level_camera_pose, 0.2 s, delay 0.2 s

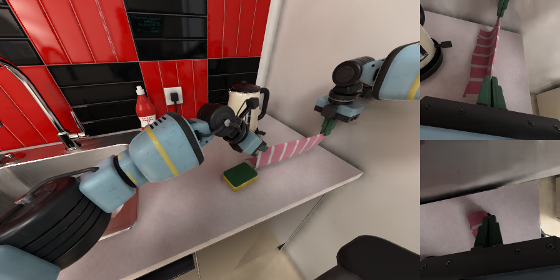R 434 280 446, 12 99 4, 38 -1 -93, 2. L 167 276 350, 74 61 28, 34 1 -94, 2. Camera 1247, 0 58 81, 100 0 0
R608570362512599504538499407002 L542569337574561528534501406002

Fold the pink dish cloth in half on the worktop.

R613582351512599504538499407000 L547581327567570524533500406001
